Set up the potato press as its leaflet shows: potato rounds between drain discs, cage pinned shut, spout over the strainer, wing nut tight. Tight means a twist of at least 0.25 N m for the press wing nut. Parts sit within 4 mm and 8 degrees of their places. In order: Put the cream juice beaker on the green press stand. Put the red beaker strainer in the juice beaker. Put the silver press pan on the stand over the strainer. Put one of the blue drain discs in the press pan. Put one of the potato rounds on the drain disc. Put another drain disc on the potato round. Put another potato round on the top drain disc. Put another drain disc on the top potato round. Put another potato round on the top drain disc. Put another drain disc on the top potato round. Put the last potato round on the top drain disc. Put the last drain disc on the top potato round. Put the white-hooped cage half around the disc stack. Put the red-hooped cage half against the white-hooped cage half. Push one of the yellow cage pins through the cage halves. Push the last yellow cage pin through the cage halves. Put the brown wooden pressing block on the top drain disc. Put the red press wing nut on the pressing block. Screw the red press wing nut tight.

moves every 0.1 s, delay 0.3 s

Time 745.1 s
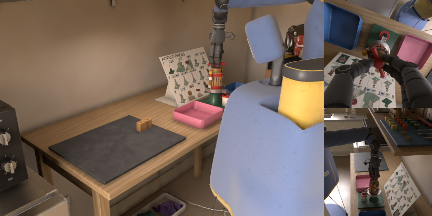C522 R570600669501600501453501412019t500479677i515517678m485524678e674509630

R498500499500520500500e502504504
R498500499500520500500e502505506
R498500499500520500500e502505506
R498500499500520500500
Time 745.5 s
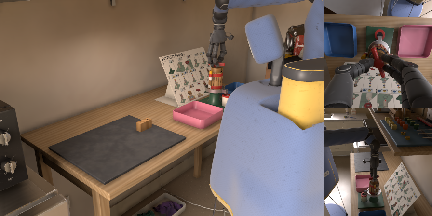C522 R570600669501600500429501430019t500479677i515517678m485524678e674507628

R498500499500520500500
R498500499501520500500e501501502
R498500499501521500500e499494492
R498500498500521500500e499494493
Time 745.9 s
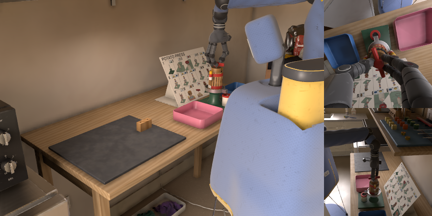C522 R570600669501600500412501453019t500479677i515517678m485524678e674509629

R498500498500520500500e501500500
R498500499500520500500e502504505
R498500499500520500500e502506506
R498500498500520500500e503506506
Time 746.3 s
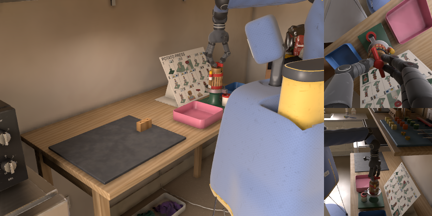C522 R570600668501600500402501481019t500479677i515516678m485524678e673507628

R498500498500520500500e503506506
R498500498501521500500e502505506
R498501498501521500500e502504504
R498501498500520500500e500496496
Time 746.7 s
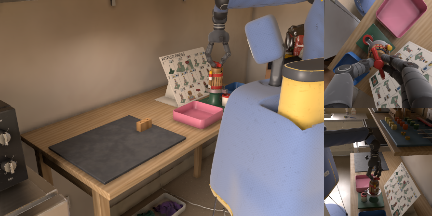C522 R570600668501600500400501509019t500479677i515517678m485524678e674508629

R498501498500520500500e499494493
R498500498500520500500e500498498
R498500499500520500500e502504504
R498500500500520501500i500495498m500496498e502505506
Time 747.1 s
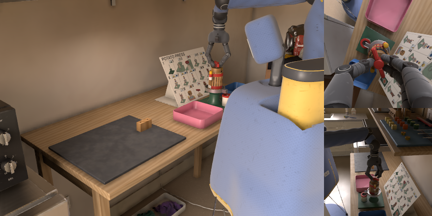C522 R570600668501600500407501538019t500479676i515516678m485524678e674508629

R498499500500521500500
R499499499501521500500
R499499499501520500500
R500499500500520500500
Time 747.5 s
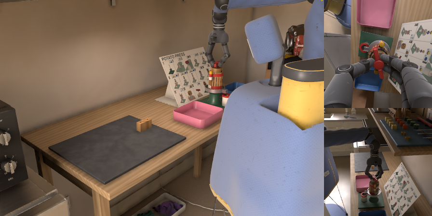C522 R570600668501600500422501563017t500480676i515515677m485523677e674508629

R499499500500520500500
R499499500500516500500e501503503
R500499499500511500500
R500498499501506500500
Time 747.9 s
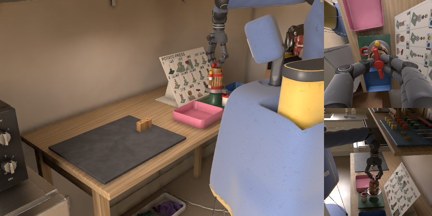C522 R570600668501600500443501582017t500480676i515515677m485523677e674510631

hold
hold
R500497500500500500500
R500496500
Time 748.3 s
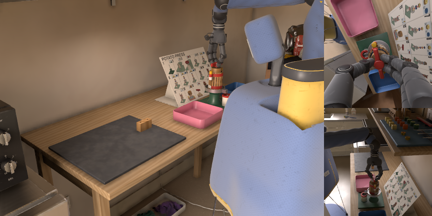C522 R569600668500600500458500591017t500480676i515515677m485523677e674510631

R500495500
R500494499
R500494499i500494498m500498500
hold
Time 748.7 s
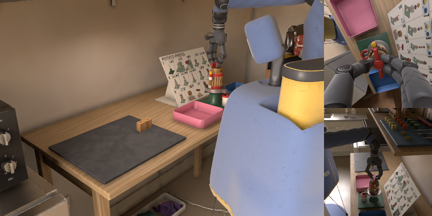C522 R569600668500600500459500591017t500480676i515515677m485523677e674510631

hold
Rt500510496i500492497m500496499
hold
hold
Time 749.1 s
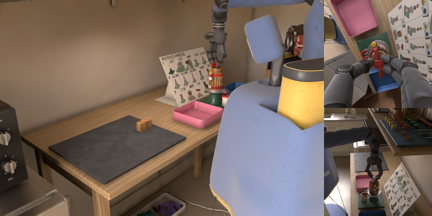C522 R569599668500600500459500591017t500480676i515516678m485523677e674510631

R500497500t500505499i500496499m500498500
R499497501t500500501i500501500m500501500
R499499502t500499500i500502500m500502500
R499501502t500498499i500503500m500504500
R499503501t500498499i500504500m500505500
R498503501500499500500t500493499i500511500m500508500
R498501500500495500500t500483499i500519500m500516500
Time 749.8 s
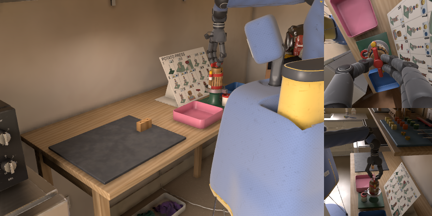C522 R569599668500600500459500591021t500477678i515517678m485524677e674510631

R499499499500489500500t500473498i500525500m500523500
R499498498500482500500t500471499i500528500m500527500e499496496
R499499498500476500500t500474500i500529500m500528500e499495494
R499499498500469500500t500482500i500523500m500521500e499495494
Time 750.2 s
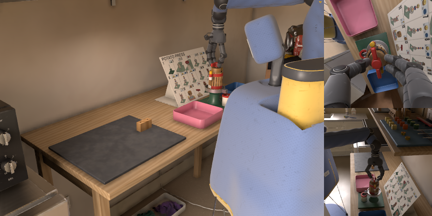C522 R569600669500600500454500589045t500465677i515530678m485535678e674510632

R500499498500463500500t500490501m500511500e499496494
R500498498501458500500t500496500m500502500e499494493
R500498498501455500500e499493492
R500498499500453500500e498493491
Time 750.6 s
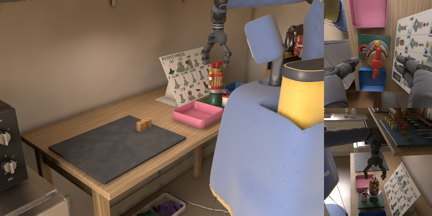C522 R569600669500600499424501565106t500435676i515561678m485565678e673508629

R500499499500453500500i500501500e498493491
R500499499500453500500e497493491
R499499498500453500500e497493491
R499499498500453500500e496493490
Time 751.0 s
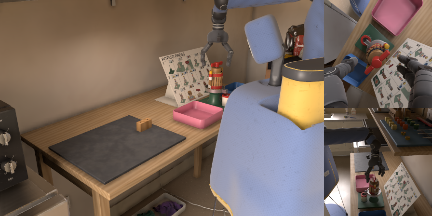C522 R569600669500600500400500506110t500433676i515565678m485566678e672505625

R499499498500454500500e497494492
R499499499500454500500e501502503
R500499499500455500500
R500499500500455500500
